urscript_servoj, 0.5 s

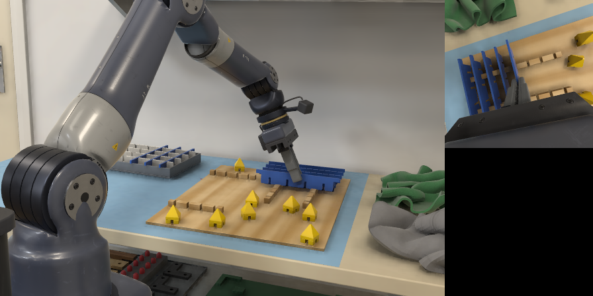R joints 16 47 67 -27 62 86, 581 -241 843, 0 -42 -91, -100 -1 0, 3. Torso joints 382. Base. Camera -534 -448 1171, 92 31 -23, 33 -94 2
servoj([0.2756, 0.8160, 1.1676, -0.4765, 1.0822, 1.4997])
rq_move(248)
set_torso([0.382])
set_base([0.000, 0.000, 0.0000])

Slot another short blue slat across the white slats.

servoj([0.2567, 0.7629, 1.1509, -0.4597, 1.1365, 1.4455])
rq_move(255)
set_base([0.000, 0.000, -0.0002])
